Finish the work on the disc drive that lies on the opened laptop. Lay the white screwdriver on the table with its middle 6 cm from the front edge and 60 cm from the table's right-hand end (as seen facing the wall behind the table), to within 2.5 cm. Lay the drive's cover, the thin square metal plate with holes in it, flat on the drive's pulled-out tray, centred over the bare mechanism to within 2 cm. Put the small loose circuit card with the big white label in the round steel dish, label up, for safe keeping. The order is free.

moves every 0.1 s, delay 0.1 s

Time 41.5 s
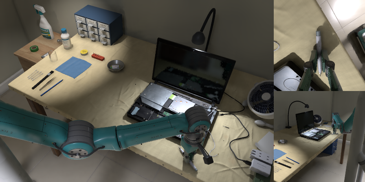C546 R552717366503600495411500453009

hold
hold
hold
R498493500
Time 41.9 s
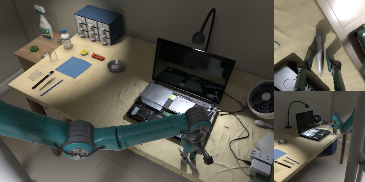C546 R552717366503600495411500454030

R498482500
R499468500500500500540
R500457500500500500540
R500457500500500500540
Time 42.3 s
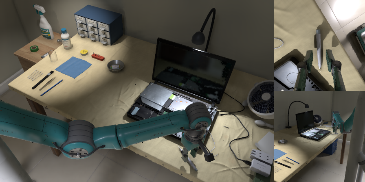C546 R551710366503600495411500454030

R499464500500500500540
R499476500500500500540
R499489500500500501540
R499497499500500501533
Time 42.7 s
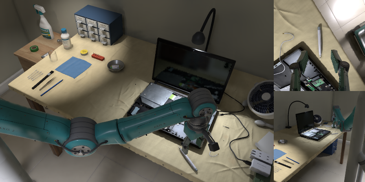C546 R552695367503600495411501454063

hold
hold
hold
hold
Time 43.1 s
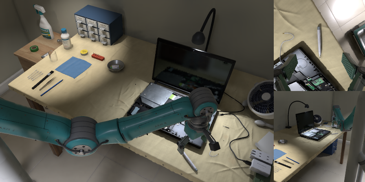C546 R552695366502600495411500454096

hold
hold
hold
hold
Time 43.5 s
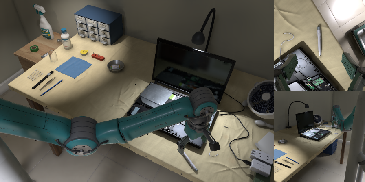C546 R552695366502600495411500454096

hold
hold
hold
hold
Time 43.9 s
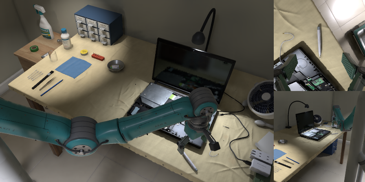C546 R552695366502600495411500454096

done
